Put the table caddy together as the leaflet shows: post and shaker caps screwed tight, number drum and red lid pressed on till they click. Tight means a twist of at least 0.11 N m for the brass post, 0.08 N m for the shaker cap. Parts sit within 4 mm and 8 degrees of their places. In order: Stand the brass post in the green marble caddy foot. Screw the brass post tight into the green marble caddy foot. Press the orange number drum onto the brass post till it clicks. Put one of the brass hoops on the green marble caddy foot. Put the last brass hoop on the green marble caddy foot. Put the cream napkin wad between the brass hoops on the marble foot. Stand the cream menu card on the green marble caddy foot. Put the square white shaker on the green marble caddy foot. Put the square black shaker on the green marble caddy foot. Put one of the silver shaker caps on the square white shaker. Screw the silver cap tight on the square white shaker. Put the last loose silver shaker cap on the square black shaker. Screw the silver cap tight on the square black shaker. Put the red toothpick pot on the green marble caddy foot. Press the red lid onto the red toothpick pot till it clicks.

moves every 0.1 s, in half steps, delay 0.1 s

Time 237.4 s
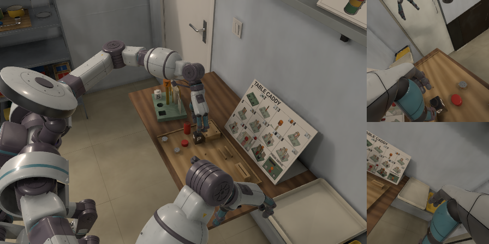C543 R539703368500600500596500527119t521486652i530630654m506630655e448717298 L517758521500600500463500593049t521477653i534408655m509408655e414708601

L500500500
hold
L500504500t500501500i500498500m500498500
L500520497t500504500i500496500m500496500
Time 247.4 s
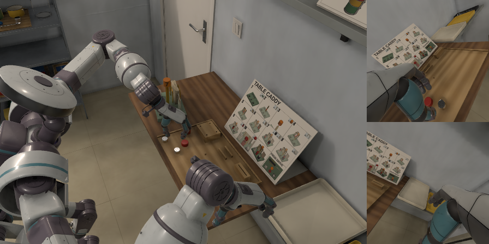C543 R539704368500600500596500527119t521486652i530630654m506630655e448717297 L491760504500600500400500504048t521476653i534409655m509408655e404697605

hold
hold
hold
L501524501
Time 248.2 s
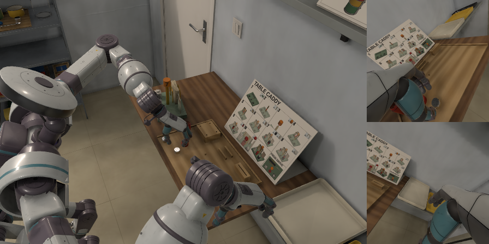C543 R539703368500600500596500527119t521486652i530630654m506630655e447716297 L492772505500600500400500505048t521476653i534409655m509408655e406703605

L496542499
L501516501
hold
hold
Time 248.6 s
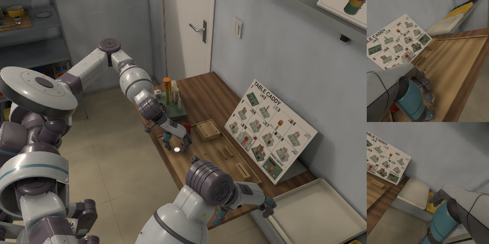C543 R539704368500600500596500527119t521486652i530630654m506630655e448717297 L491780505500600500400500505048t521476653i534409655m509408655e406707605

hold
L500506497t500498500i500502500m500503500
L500510494t500495500i500505500m500506500
L500508494t500495500
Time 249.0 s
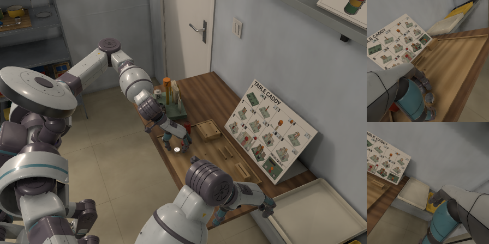C543 R539704368500600500596500527119t521486652i530630654m506630655e448717297 L491780504500600500400500505045t522475653i534410655m509410655e407708605

Lt500495500i500505500m500506500
Lt500495500i500505500m500506500
L500504500t500495500i500505500m500506500
Lt500495500i500505500m500506500
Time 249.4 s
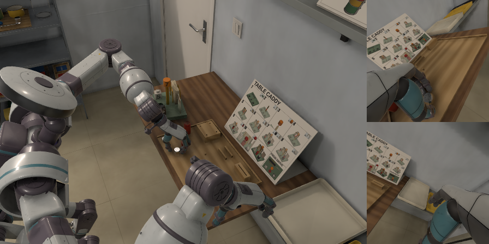C543 R539703368500600500596500527119t521486652i530630654m506630655e448717297 L491781504500600500400500505035t521471653i534416655m509417655e407708605

L500506500t500494500i500505500m500506500
Lt500493499i500505500m500506499
Lt500492499i500505500m500506499
Lt501497499i500505500m500501499
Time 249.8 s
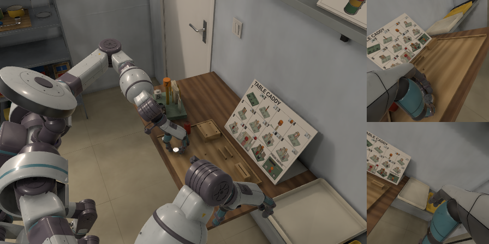C543 R539703368500600500596500527119t521486652i530630654m506630655e448717297 L491781503500600500400500505026t521469654i534423655m509424655e407708605

Lt501494499i500501500m500502499
Lt501489498i499502499m500504498
Lt502483496i499504498m499507497
L500504500t502481496i499506498
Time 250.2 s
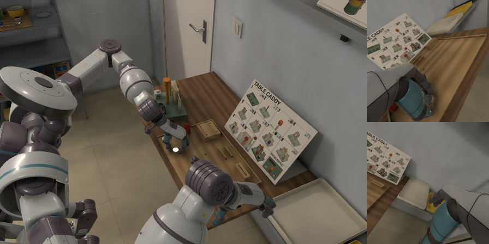C543 R539703368500600500596500527119t521486652i530630654m506630655e448717297 L491781503500600500400500505024t521469654i534424655m509425654e407708605

L501488501m499507497
L503468503501498499500e497480500
L501442504501494499500t501484496i499507498m500508497e497464497
L496424507500488500500e492458500
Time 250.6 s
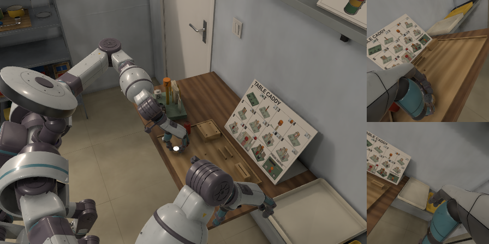C543 R539704368500600500596500527119t521486652i530630654m506630655e448717297 L491776504500600500400500504022t521466653i534423655m508424654e406704605

Re500502500 L492408517500478500500e487452499
L488402527500470500500e486452497
L482410538500464500500e477456503
L478422548501462501500e475460503
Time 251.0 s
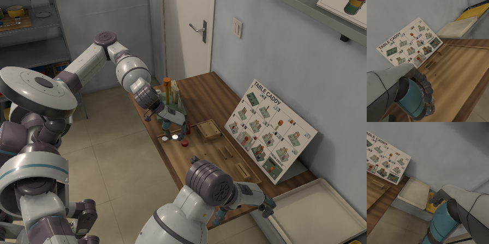C543 R539704368500600500596500527119t521486652i530630654m506630655e448717297 L489757508501600499401501486022t521466653i534424655m509424655e402695606

L472432557501462501500e463462509
L464442563501462501500
L460452573501462501500
L456466580501462501500
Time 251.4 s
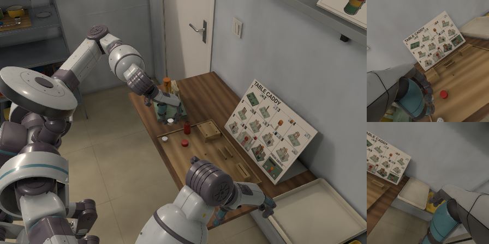C543 R539704368500600500596500527119t521486652i530630654m506630655e448717297 L483743521501600499409501459022t521466653i534424655m509424655e392689609

L456476585501462501500e439500519
L457482590500462503500e435500518
L459484591500462503500e438506515
L460484590501462501500e441512515
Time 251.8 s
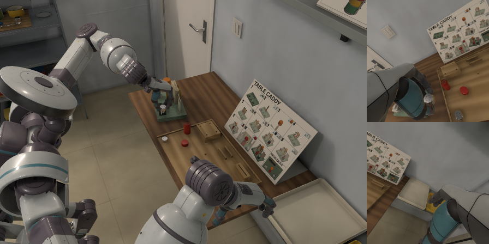C543 R539704368500600500596500527119t521486652i530630654m506630655e448717297 L473738539501600499424500435022t521466653i534424655m509424655e378691613

L467484591503462503500e446512515
L473486596503462503500e455514509
L480486598501462501500e456512508
L483486598501462501500e459510508
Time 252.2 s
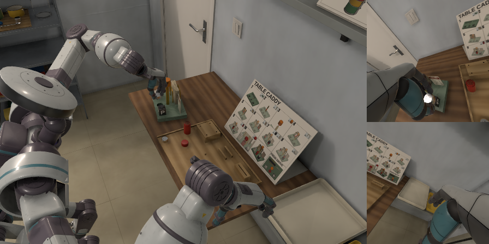C543 R539704368500600500596500527119t521486652i530630654m506630655e448717297 L467734559501600499445500417022t521466653i534424655m509424655e366694616

L487488596501460501500
L491494598501460501500
L495502599501462501500
L497510598503462500500
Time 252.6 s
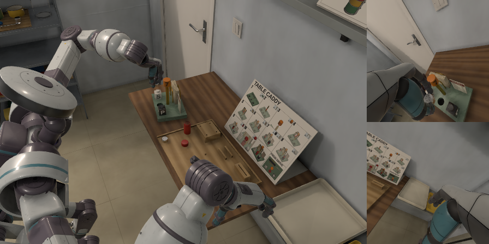C543 R539703368500600500596500527119t521486652i530630654m506630655e448717297 L464732580501600499470499404022t521466653i534424655m509424655e360697617

L498526593503462500500e490510502
L500542586501462501500e496510501
L501564571501462501500e504514501
L501582554503464500500e510518501
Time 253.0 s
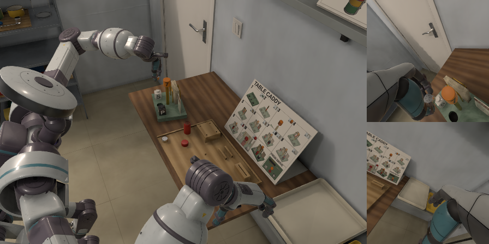C543 R539703368500600500596500527119t521486652i530630654m506630655e448717297 L464738599501600499498499400022t521466653i534424655m509424655e359700617

L502588535503470500500
L499584518503478500500
L497570509503488500500
L499552504
